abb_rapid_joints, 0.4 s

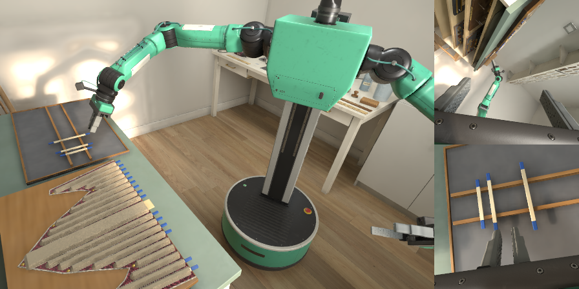R joints 50 83 -66 88 66 -50 40, 582 -681 76, 45 -22 -87, -44 -90 0, 16. L joints 24 65 -40 88 -21 60 -158, 565 336 127, 26 -96 -8, 57 8 82, 110. Torso joints 654. Base. Camera 1128 102 628, -75 -33 -57, -46 89 8
T_ROB_R: MoveAbsJ [50.4,82.6,-65.7,87.7,66.1,-50.0,39.9], vmax, fine, tool0;
T_ROB_R: g_MoveTo 15.9;
T_ROB_L: MoveAbsJ [24.2,65.2,-39.7,88.4,-20.8,60.4,-157.9], vmax, fine, tool0;
T_ROB_L: g_MoveTo 110.0;
Set_torso [654.4];
Set_base [0.0,0.0,0.0];

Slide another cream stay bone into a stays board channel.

T_ROB_R: MoveAbsJ [47.5,84.3,-66.2,81.7,72.8,-44.1,31.1], vmax, fine, tool0;
T_ROB_L: MoveAbsJ [24.2,65.1,-39.7,88.3,-20.8,60.4,-157.9], vmax, fine, tool0;
Set_base [0.0,-0.1,0.0];
